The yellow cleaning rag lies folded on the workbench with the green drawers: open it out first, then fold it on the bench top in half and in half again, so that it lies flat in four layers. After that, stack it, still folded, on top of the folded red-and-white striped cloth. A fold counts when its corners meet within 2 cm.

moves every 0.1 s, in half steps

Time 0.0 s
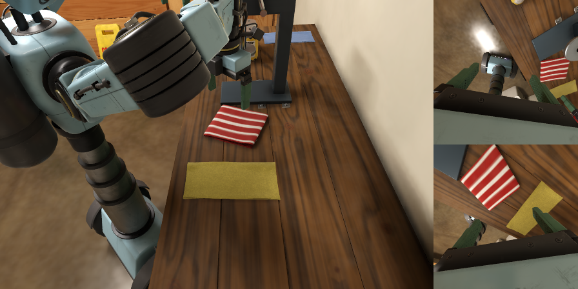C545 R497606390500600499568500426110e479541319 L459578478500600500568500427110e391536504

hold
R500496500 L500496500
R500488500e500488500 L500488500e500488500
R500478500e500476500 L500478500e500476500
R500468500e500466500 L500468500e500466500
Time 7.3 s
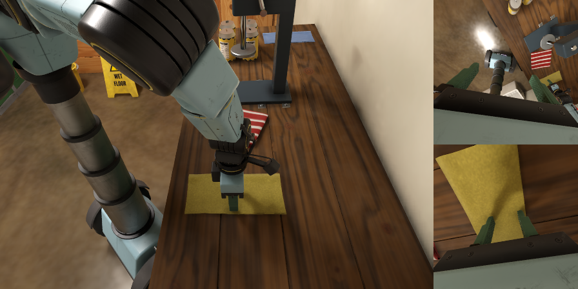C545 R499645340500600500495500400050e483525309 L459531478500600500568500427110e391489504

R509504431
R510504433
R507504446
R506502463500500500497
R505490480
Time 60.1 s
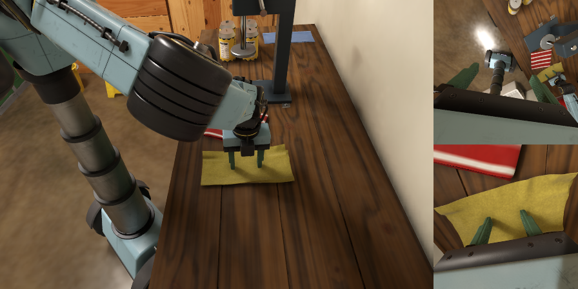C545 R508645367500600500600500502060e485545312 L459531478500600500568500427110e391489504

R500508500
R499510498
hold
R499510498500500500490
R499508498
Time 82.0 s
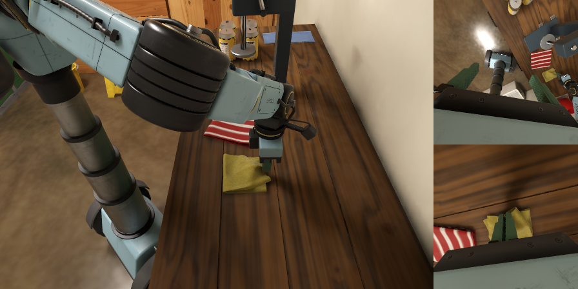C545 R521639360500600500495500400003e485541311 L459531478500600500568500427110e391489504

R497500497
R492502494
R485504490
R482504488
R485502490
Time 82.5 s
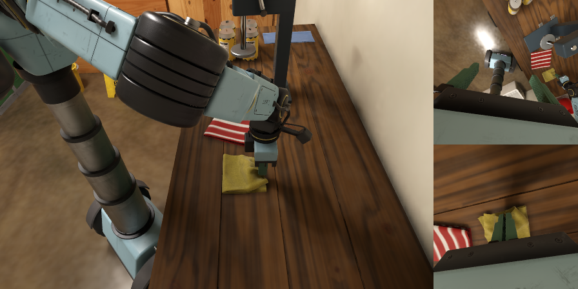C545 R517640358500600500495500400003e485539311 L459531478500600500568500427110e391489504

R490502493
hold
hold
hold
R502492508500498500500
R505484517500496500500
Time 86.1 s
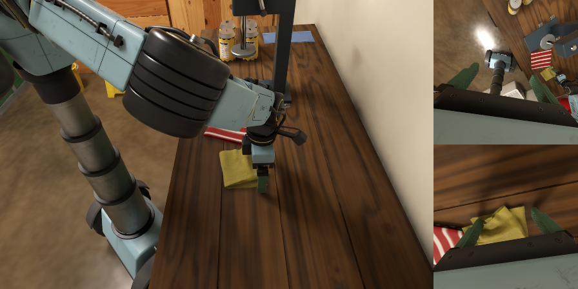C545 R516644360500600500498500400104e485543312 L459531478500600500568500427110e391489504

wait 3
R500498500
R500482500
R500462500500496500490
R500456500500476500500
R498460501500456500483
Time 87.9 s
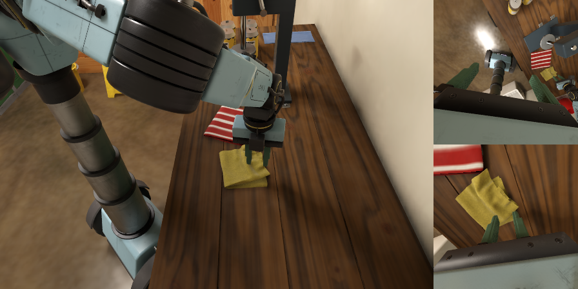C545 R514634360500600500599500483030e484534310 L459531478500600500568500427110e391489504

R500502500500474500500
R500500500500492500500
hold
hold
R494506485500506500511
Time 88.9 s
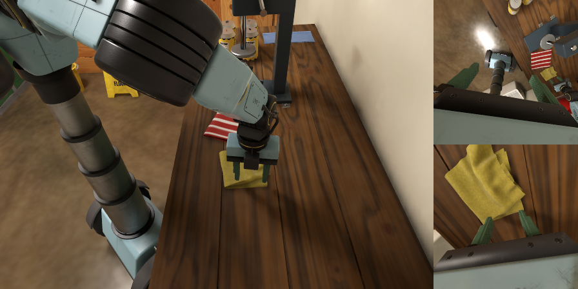C545 R510640352498600500599502484056e484531309 L459531478500600500568500427110e391489504

R499526498
R502516499
hold
hold
hold
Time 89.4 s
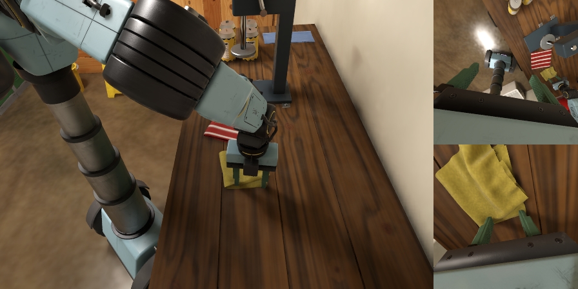C545 R510644352497600500599503484056e484535310 L459531478500600500568500427110e391489504

R500500500
hold
R500500500
R500504500
hold
R500504500
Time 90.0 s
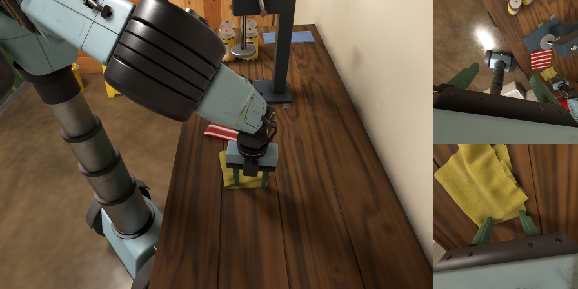C545 R510645352498600500599502484056e484535310 L459531478500600500568500427110e391489504

R500504500
R499506498
hold
hold
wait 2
R498506499500500500506
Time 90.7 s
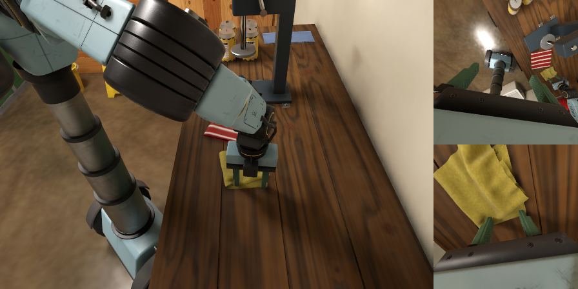C545 R510645352498600501599502485056e484535310 L459531478500600500568500427110e391489504

R496504499500496500500
R493504498500494500506
R491506498498494501500
R491504498498494501506
R491504496501494502500
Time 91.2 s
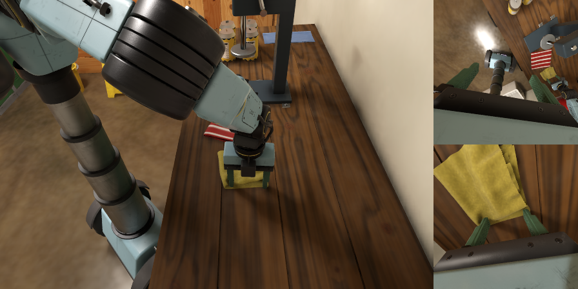C545 R508645352499600500599501490072e484535309 L459531478500600500568500427110e391489504

R493506496501494502506
R491504496
R493506498500498500500
R496506499
R496504499499498502500
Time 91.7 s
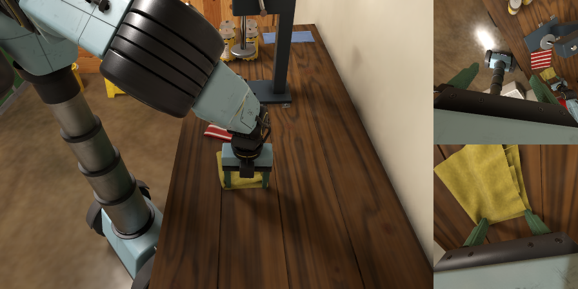C545 R507645351499600501600501492078e484534309 L459531478500600500568500427110e391489504

hold
hold
R498504499501500502497
R498502499500500508500
R498500499501500516490
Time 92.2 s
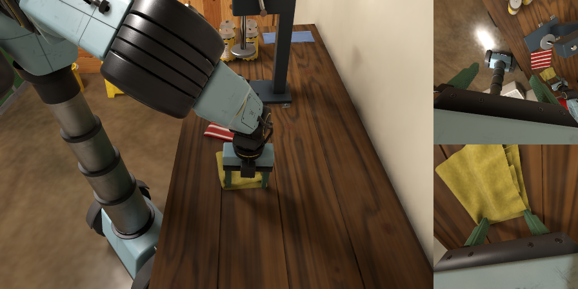C545 R507645351495600501600505493069e484534309 L459531478500600500568500427110e391489504

R498498499500500523503
R496500499500498523518
R491504498500496515500
R489508499502496506505
R489510499499498498500
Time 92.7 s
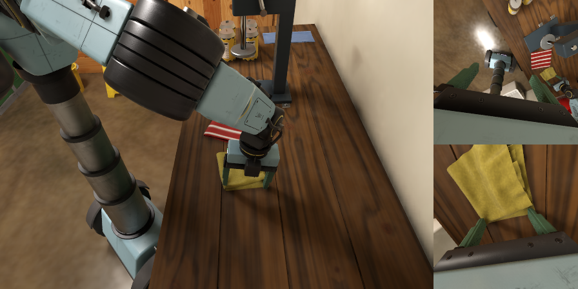C545 R506643351486599501599514495090e484535310 L459531478500600500568500427110e391489504

R491510498500498492505
R489508499499496490500
R491508498499496490500
R494506500500498492500
R496504501500500492500
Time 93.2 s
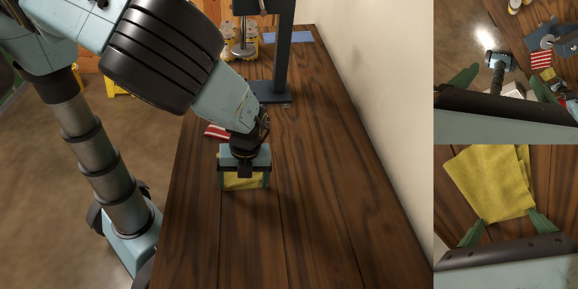C545 R505645351497600500600503497095e484533309 L459531478500600500568500427110e391489504

R496504501
R498502501499500498500
R500502500
hold
hold
R500492500
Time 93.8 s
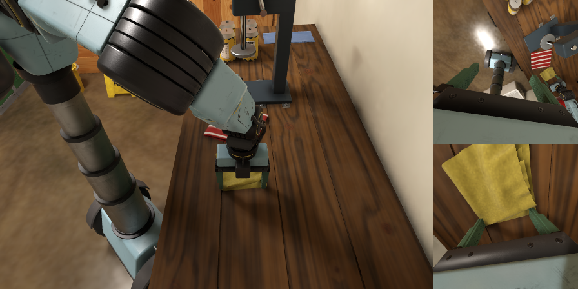C545 R505645351499600500600501497095e484533309 L459531478500600500568500427110e391489504

R500480500500502500497
R505470503500512500500
R510466507500524500497
R518476513500542500500
R524490520500560500494
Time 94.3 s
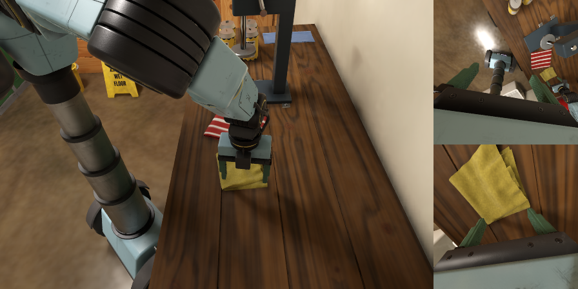C545 R507638352499600500598501478089e483528309 L459531478500600500568500427110e391489504

R527496521500568500500
R527496521499568498494
R525496522499568498500
R525496522500570500495
R527496521500570500500
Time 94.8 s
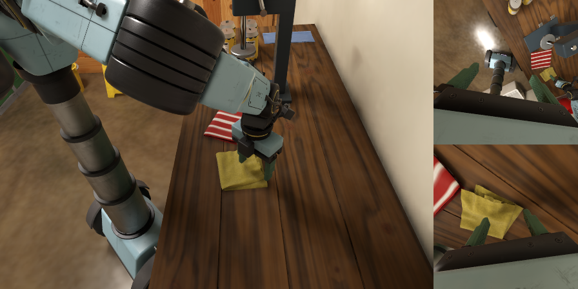C545 R514637358499600500564501423072e484534310 L459531478500600500568500427110e391489504

R527498521499570498500
R526506524499568498500
R524514524500564500500
R518516520500550500500
R512512513500532500497
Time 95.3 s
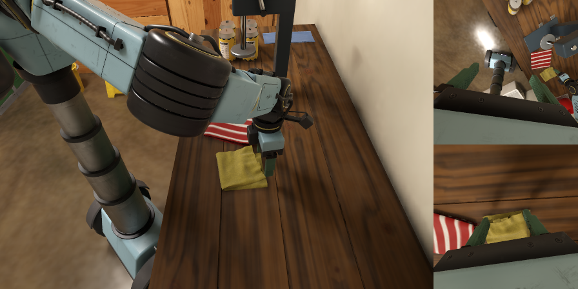C545 R520639364500600500509500400072e486544312 L459531478500600500568500427110e391489504

R506506507500516500500
hold
hold
hold
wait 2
R494502500500502500497
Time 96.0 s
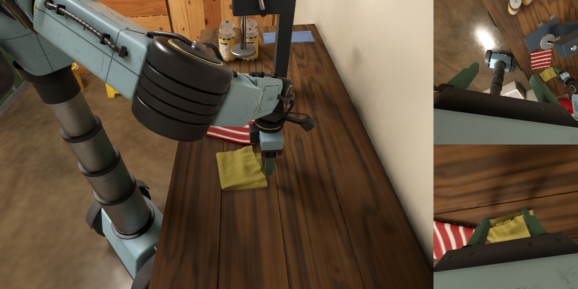C545 R521640365500600500502500400069e486546313 L459531478500600500568500427110e391489504

R488504501500504500493
R484506502498504501500
R482510503498506501500
R486510502
R492508500
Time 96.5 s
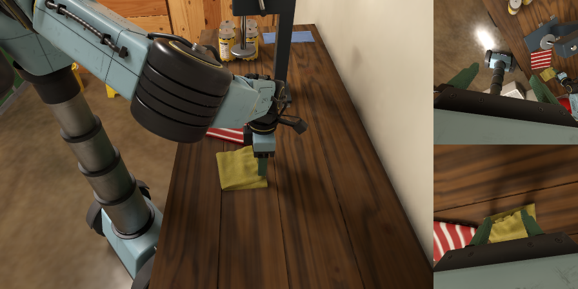C545 R517642366500600499498499400062e486546313 L459531478500600500568500427110e391489504

hold
hold
hold
R501506502
R500516500
R499520498
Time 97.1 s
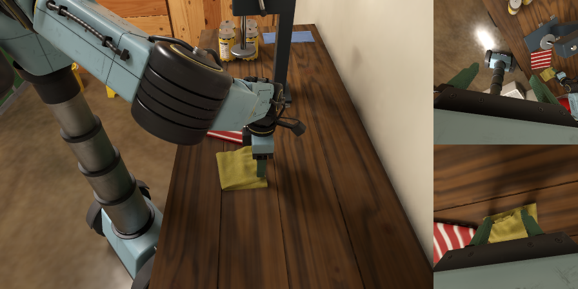C545 R517644366500600499498499400062e486548313 L459531478500600500568500427110e391489504

R500514500499500498497
R500508500499500498509
R499506498500500500490
hold
R499506498498500501506
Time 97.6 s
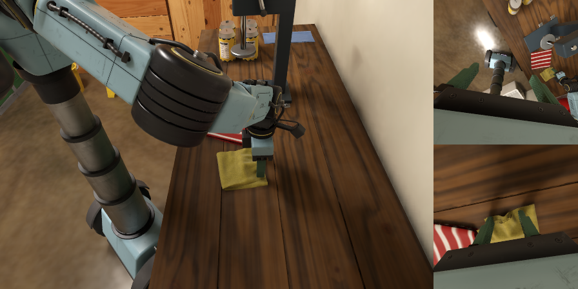C545 R517645366500600500498500400053e485549313 L459531478500600500568500427110e391489504

hold
hold
hold
hold
R499504498500500500505
R501504496500498500500
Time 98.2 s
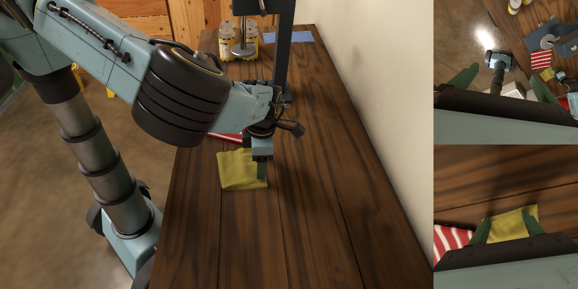C545 R517645366500600499498499400066e485549313 L459531478500600500568500427110e391489504

R500506494501496502504
R500504492498494501500
R502504491498494501505
R502506491500494500500
R502504491500496500505
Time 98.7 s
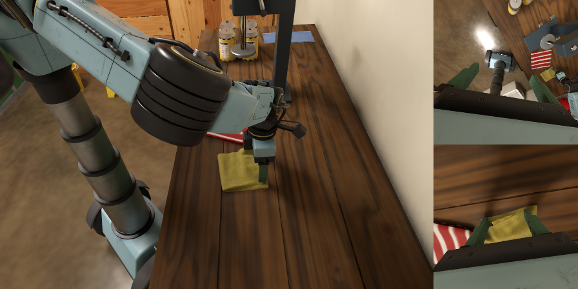C545 R517645365500600499503499400075e485548313 L459531478500600500568500427110e391489504

R500504492500496500500
R500506494
hold
hold
hold
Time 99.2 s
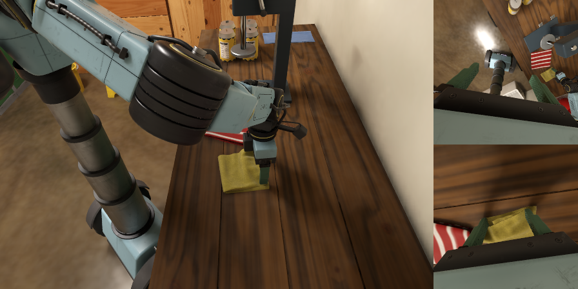C545 R518645364501600499504499400079e485547313 L459531478500600500568500427110e391489504

R499506498499500502503
R500506500501502502500
R501506502500504500503
R501506502500504500500
R501504502500504500503
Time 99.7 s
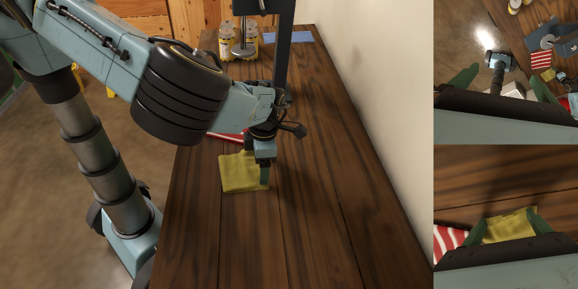C545 R518645364500600499502499400087e485548313 L459531478500600500568500427110e391489504

R502506501500506500500
hold
R500504500
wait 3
R502500499500500500497
R504492499500500500494
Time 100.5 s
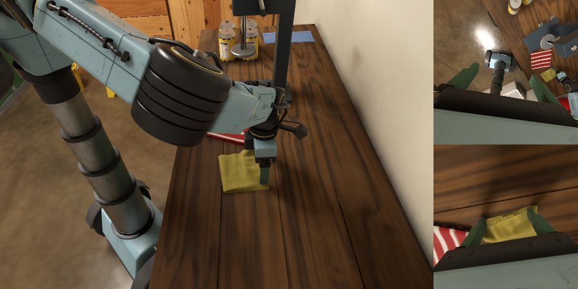C545 R518645364500600499500499400085e485548313 L459531478500600500568500427110e391489504

R512480497
R519470494502500499500
R518466497
R512468499
R506482498
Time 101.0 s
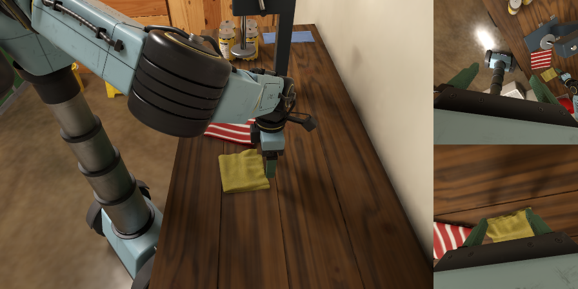C545 R522637364501600500500500400082e486543312 L459531478500600500568500427110e391489504

R502494499501500502503
hold
hold
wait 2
R496506501500502500492
R488514501498506499500
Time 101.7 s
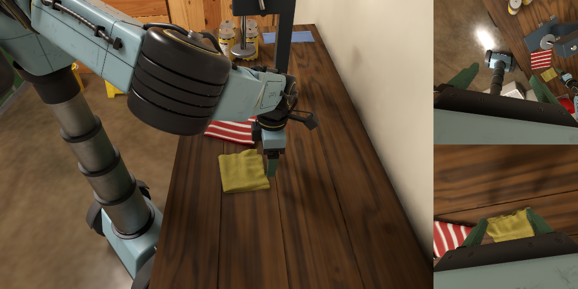C545 R522637364500600500500500400082e486543312 L459531478500600500568500427110e391489504

R484522502498508499489
R485524504498508501500
R490522503498506501500
R496520501498506501500
R498516499
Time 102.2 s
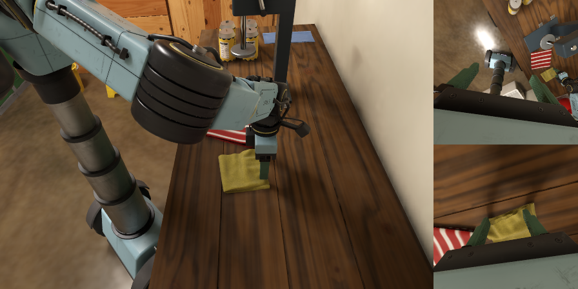C545 R519643364500600498493498400071e486547313 L459531478500600500568500427110e391489504

R498510501
R500504500
R502504499
R502504499
R500506500
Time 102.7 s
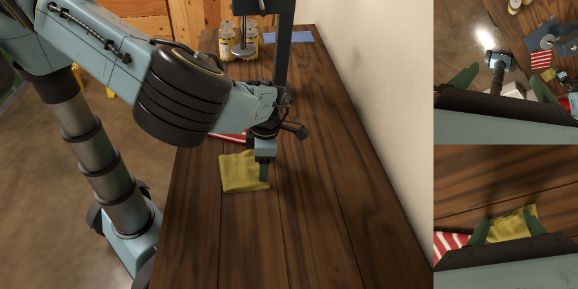C545 R519645364500600498492498400071e486549314 L459531478500600500568500427110e391489504

R499506498500498500504
R501506496500496500500
R501506496500496500504
R502504493500494500500
hold
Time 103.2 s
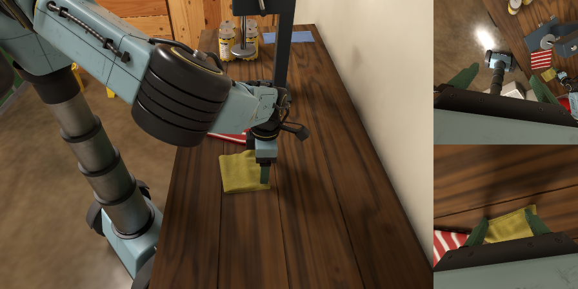C545 R519645364500600499496499400078e485548313 L459531478500600500568500427110e391489504

R501504496498498501500
hold
hold
R499500498
R501494498500500500497
R508480498502498499500
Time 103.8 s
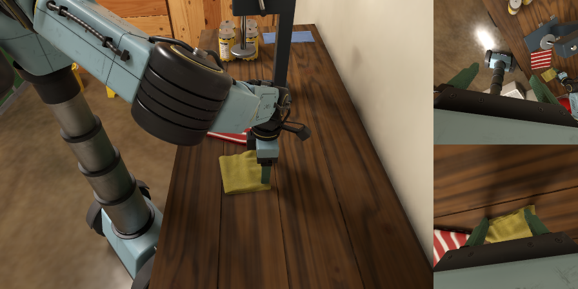C545 R520644363500600499497499400076e485548313 L459531478500600500568500427110e391489504

R512466499504494499493
R504464499502480499500
R491468496500466500495
R478480496500452500500
R468492497501442502492
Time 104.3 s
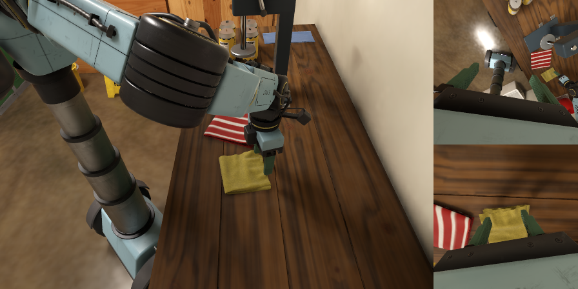C545 R517636362500600500527500404057e485539311 L459531478500600500568500427110e391489504

R464498498501438502500
R466498497500438500493
R466498499500438500500
R464498498500438500493
R464498498500438500500
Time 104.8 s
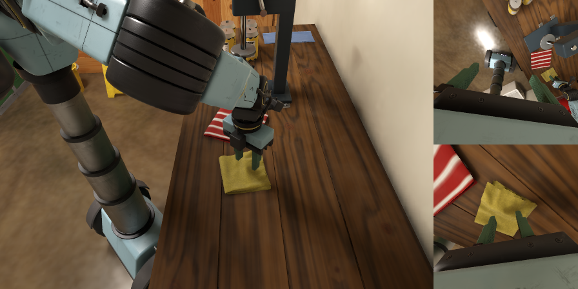C545 R507636362500600500577500436042e484534310 L459531478500600500568500427110e391489504

R466498497500438500492
R466498497500438500500
R464498498500438500495
R462502498500438500500
R462506496500442500500
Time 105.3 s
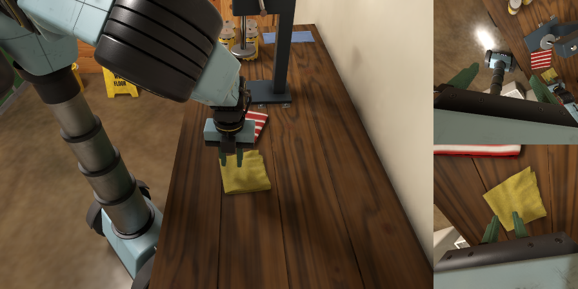C545 R497636361500600500600500491029e484529309 L459531478500600500568500427110e391489504

R468510497500456500500
R474512497500470500500
R485508498500484500500
hold
R500500500
hold
R500502500
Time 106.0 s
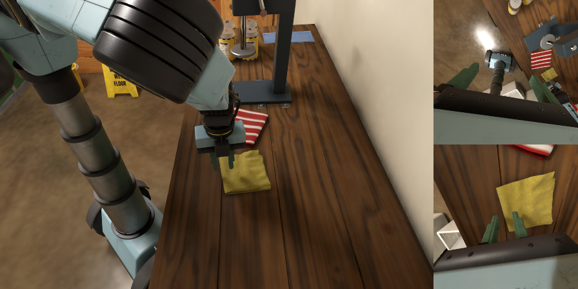C545 R493637360500600500599500510029e484530309 L459531478500600500568500427110e391489504

R499516498
R498530494
R498536494
R498532494500498500500
R499522498
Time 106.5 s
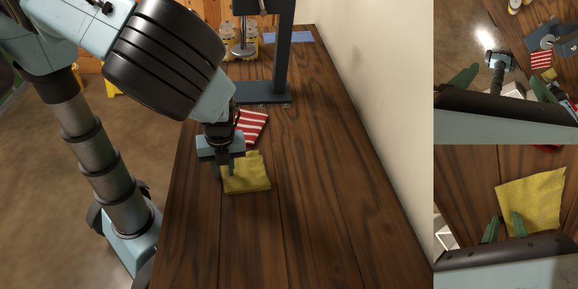C545 R493645359500600500599500511029e484535309 L459531478500600500568500427110e391489504

R500510500500500500500
hold
hold
hold
R500504500501500502494
R502502499
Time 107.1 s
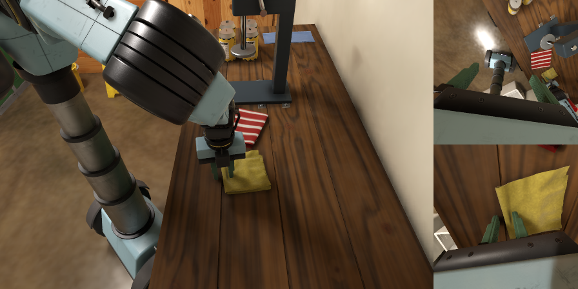C545 R493645359500600500599500511024e484536309 L459531478500600500568500427110e391489504

R504504499500498500495
R504504501
R504502499498502501495
R506502500
R504504501501498502493
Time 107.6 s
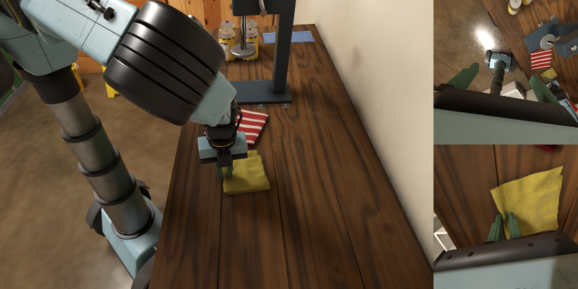C545 R494645359500600500599500511013e484537310 L459531478500600500568500427110e391489504

R506504500500498500493
R506504500500502500500
R509502502
R509502502500500500500
R506504500
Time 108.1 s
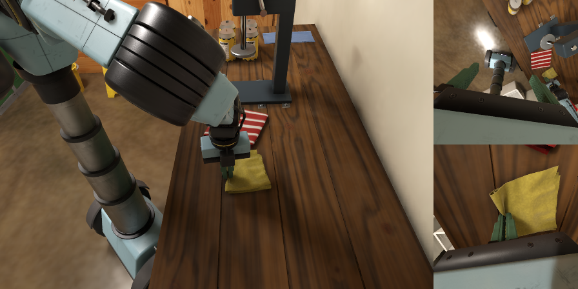C545 R496645360500600500599500511004e484537310 L459531478500600500568500427110e391489504

hold
hold
hold
R506490500
R513474501
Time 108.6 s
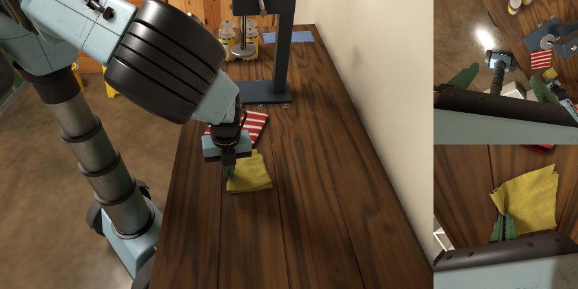C545 R497644360500600500599500511004e484536310 L459531478500600500568500427110e391489504

R521454502
R526438503
R530430504
R535428505
R538428504
